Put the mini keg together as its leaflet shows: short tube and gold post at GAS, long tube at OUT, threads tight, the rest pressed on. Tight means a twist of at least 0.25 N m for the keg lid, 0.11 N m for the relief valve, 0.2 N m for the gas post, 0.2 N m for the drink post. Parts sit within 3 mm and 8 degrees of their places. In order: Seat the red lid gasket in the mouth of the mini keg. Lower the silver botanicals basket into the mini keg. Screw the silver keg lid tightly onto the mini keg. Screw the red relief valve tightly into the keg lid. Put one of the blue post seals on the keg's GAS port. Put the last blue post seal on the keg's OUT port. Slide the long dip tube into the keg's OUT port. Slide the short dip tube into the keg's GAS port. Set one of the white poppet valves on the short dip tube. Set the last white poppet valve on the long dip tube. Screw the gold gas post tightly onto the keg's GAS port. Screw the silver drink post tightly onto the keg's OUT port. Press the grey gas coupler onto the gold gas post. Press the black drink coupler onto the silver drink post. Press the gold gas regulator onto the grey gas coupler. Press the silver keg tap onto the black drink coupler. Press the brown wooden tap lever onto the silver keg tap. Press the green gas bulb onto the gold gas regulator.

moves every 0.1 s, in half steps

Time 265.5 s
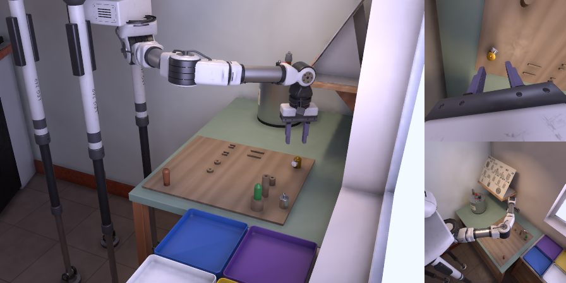C527 R566658562501600500401501485044e478592545

R487476505500416500500
R489476504500416500500
R495478502500416500500
R503480499500416500500
R511486496500416500500
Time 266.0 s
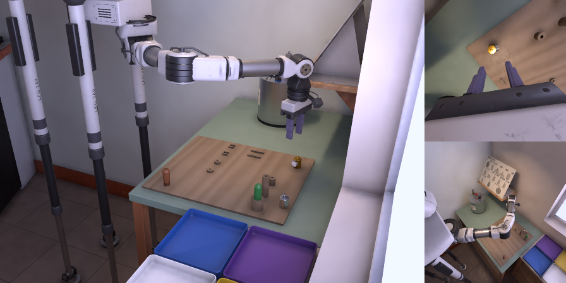C527 R565652562501600500438500422044e476589544

R514498494499416502500
R517510493499414502500
R516520494500414500500
R512524495500416500500
R506526496500416500500
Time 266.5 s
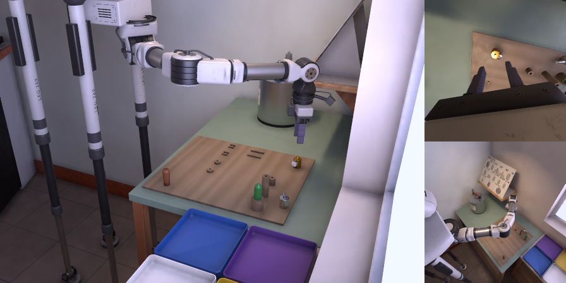C527 R569655560500600499508499400044e479592546

R505528498500416500500
R504530500500416500500
R503532499500420500500
R503530499500440500500
R500526500500466500500
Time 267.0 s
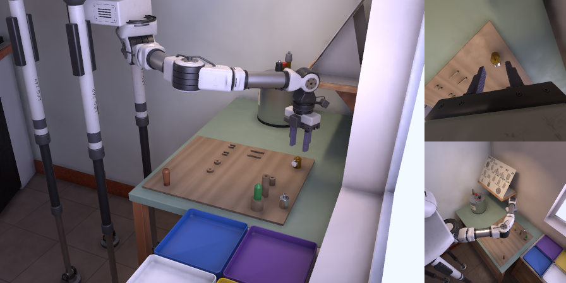C527 R569662560500600499564499423044e480596546

R500514500500486500500
hold
hold
hold
R500520500500498500500
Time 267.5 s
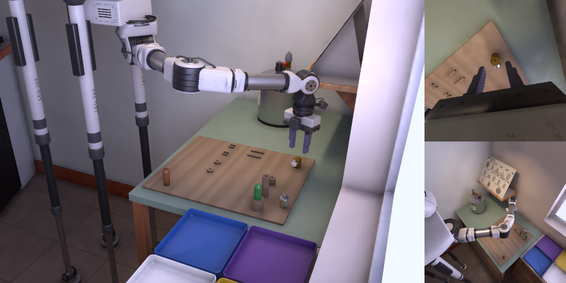C527 R569664560500600499569499427044e480597547

R500540500500496500500e497530501
R500552500500496500500e499538502
R500548500501496498500e504528502
R500538500
R500524500
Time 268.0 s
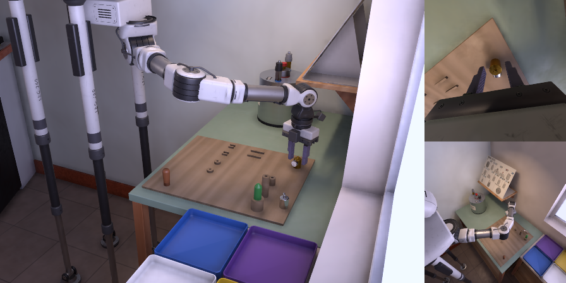C527 R570675560501600500571499430044e481604547

R500516500500500500500
R500512500
hold
hold
R500500500500500500468
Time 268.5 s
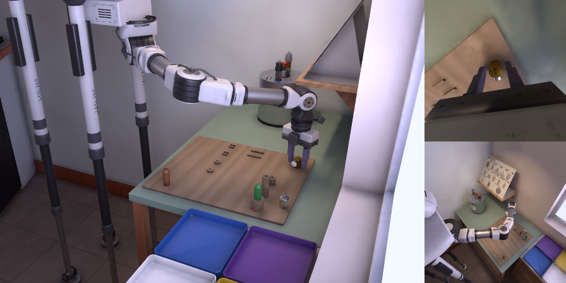C527 R569677560501600500571499430044e481605547

hold
hold
hold
hold
hold
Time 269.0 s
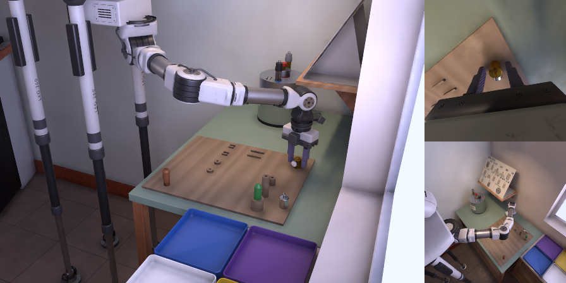C527 R570678560501600500571499430044e481605547

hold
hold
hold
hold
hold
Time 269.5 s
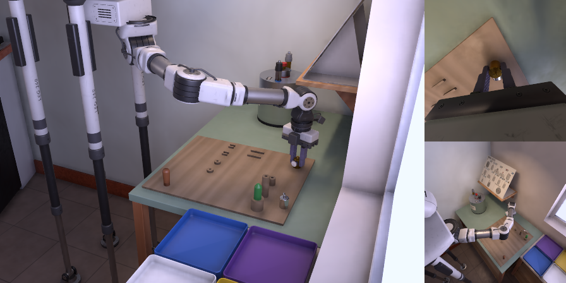C527 R570678560501600500571499430025e481605547

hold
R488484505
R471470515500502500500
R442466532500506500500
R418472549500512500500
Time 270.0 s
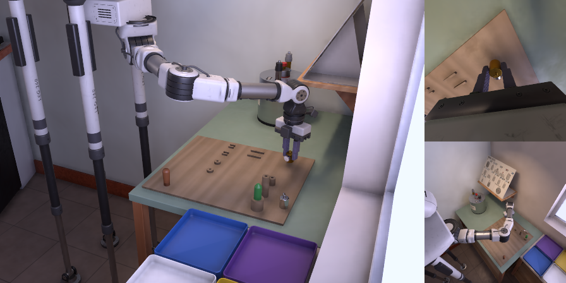C527 R561673565501600499569499428026e476602544

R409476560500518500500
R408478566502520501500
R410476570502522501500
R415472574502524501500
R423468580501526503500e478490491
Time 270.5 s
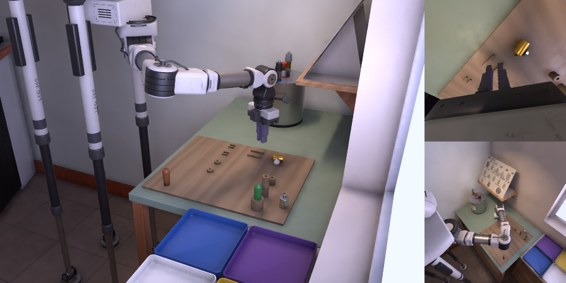C527 R539666583501600500554499416012e462597538

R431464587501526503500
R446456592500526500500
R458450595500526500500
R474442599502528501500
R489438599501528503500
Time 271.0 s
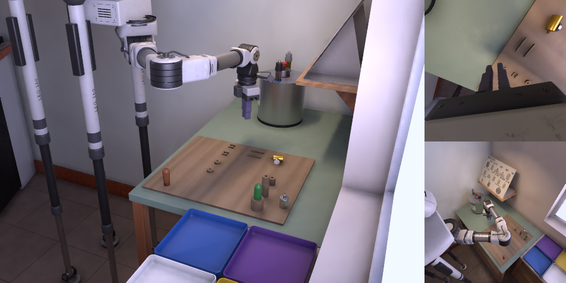C527 R528654607501600499532499405012e465592539

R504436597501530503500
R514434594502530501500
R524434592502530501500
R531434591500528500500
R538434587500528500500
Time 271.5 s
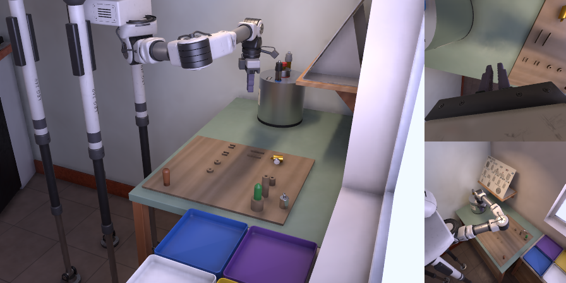C527 R534637630501600499507499400012e485581551

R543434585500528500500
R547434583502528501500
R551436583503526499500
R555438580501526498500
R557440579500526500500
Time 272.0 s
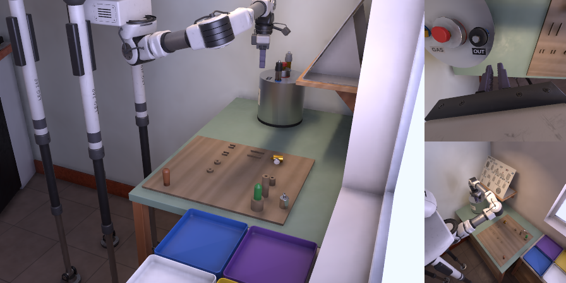C527 R547620651501600500483500402012e501570571

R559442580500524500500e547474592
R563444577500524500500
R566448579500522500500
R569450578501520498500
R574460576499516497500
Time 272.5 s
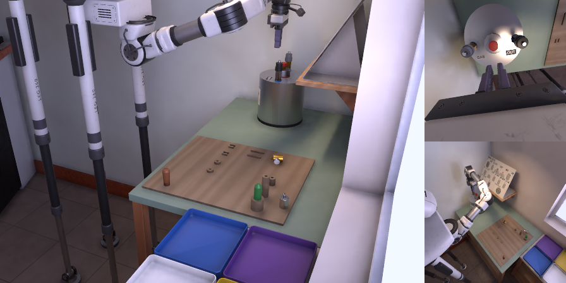C527 R564606671500600500463500407012e512564596

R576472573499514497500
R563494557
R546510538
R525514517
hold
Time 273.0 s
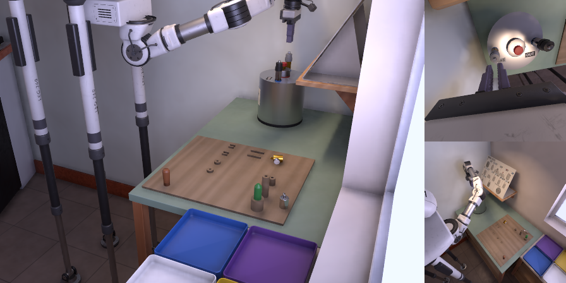C527 R576605682501600500459500409012e517565616

hold
R501500498
R498498495500500500540
R484494479500500500540
R464490460500500500540
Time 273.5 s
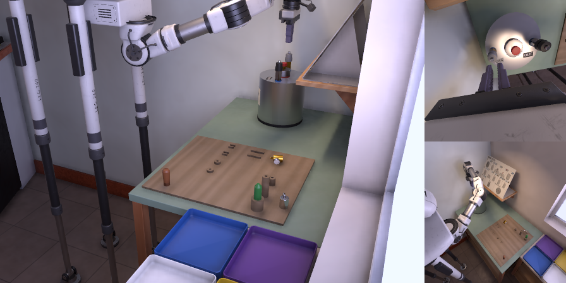C527 R574604679501600500459500409012e517565614

R445504440500500500540
R433522427502500501540
R428538425502500501540
R427544427500500500540
R429550427499500502540e465520403
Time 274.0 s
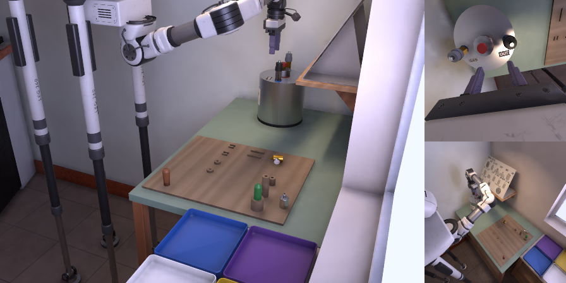C527 R558610663502600500459501409052e509563588

R430554428499500502540
R432558429501500503539
R431560431
R436560431
R439562428
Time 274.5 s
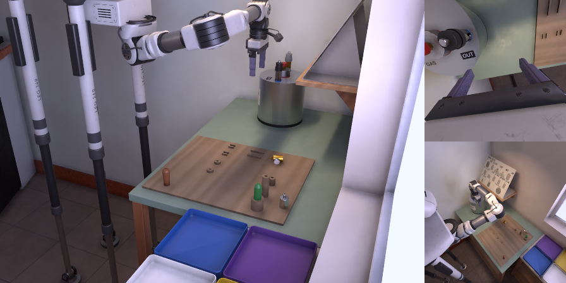C527 R539627644501600500459501409101e497569566

R443562425
R446564423
R453564419
R458564417
R469562414498500499500e426538442
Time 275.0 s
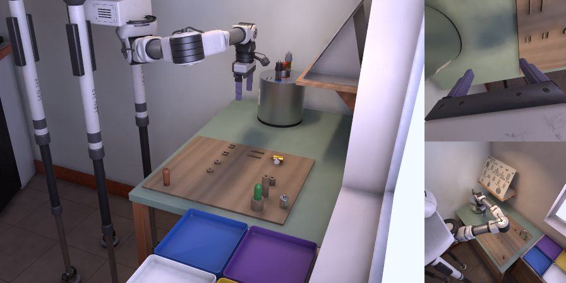C527 R526643624501600500459501409101e480577549

R480560408
R498556403
R512552401
R531546404
R544538406
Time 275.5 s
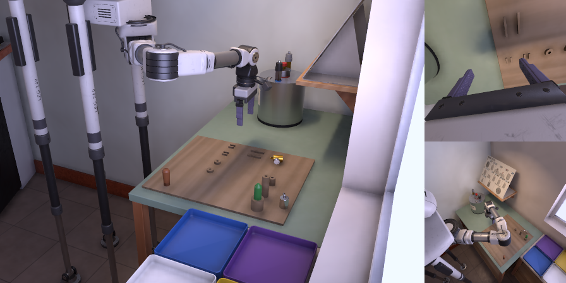C527 R528657599501600500459500409101e463586539

R557530410
R567526413
R574522416
R579518420
R582516427
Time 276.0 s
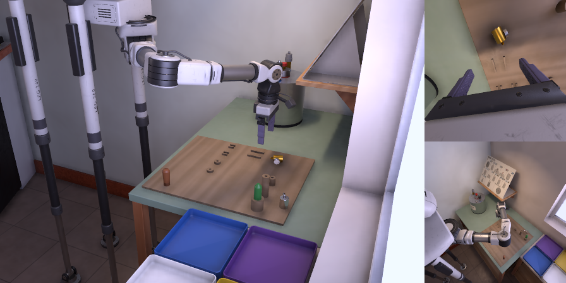C527 R546662577501600500459500409101e464590539

R582514431
R570514447
R551514463
R528510483
R510504494500502500500
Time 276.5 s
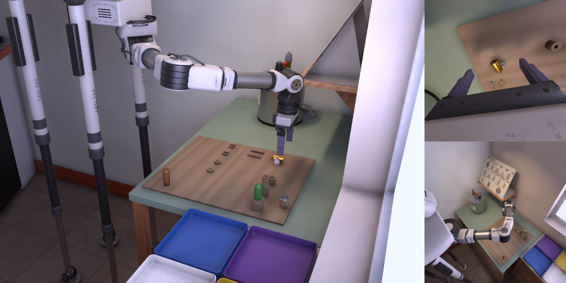C527 R559666566501600500459500409101e472594542

R502500501
hold
hold
hold
hold
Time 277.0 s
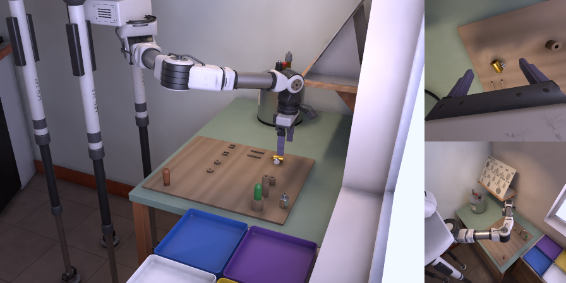C527 R559666566501600500459500409101e473594542

R502498501
hold
hold
hold
R498500499493496488463
